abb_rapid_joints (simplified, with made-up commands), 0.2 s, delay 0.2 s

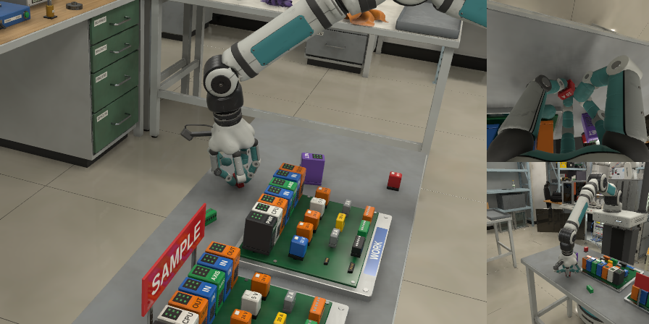R joints -16 64 66 -8 62 153, 663 141 9, -17 -18 -97, -66 -71 24, 13, tips 0 -15 147, 26 -9 109, 8 11 147, -8 11 147, -25 -8 108. Torso joints 712. Base. Camera 300 1332 685, 25 -85 -46, -94 -32 8
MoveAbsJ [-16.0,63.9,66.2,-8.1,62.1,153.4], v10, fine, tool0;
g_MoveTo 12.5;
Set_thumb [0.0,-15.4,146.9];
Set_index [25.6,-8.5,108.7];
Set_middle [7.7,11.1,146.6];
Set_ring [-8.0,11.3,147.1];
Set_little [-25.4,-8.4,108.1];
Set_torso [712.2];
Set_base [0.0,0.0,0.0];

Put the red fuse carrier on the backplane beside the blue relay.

MoveAbsJ [-17.9,56.3,72.3,-8.9,63.2,150.1], v300, fine, tool0;
g_MoveTo 0.5;
Set_thumb [0.0,-10.9,144.9];
Set_index [25.7,-8.7,108.9];
Set_middle [5.7,7.4,144.5];
Set_ring [-6.1,8.2,145.4];
Set_little [-25.5,-7.9,108.7];
